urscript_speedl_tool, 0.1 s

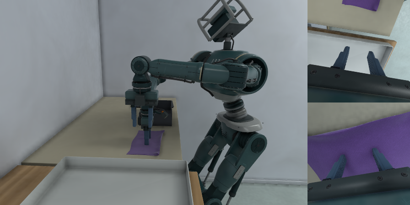R -29 450 1031, 0 100 0, -10 0 -100, 66. L -41 280 782, 0 100 0, 99 0 -13, 46. Base. Camera 1284, 0 25 97, 100 0 0

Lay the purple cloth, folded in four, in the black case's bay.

speedl(in_tool([0.000, 0.000, 0.000, -0.02, -0.01, 0.00]), a=5) # right
rq_move(120) # right
speedl(in_tool([0.000, 0.000, 0.000, 0.00, 0.00, 0.00]), a=5) # left
rq_move(149) # left
set_base([0.000, 0.000, 0.00])
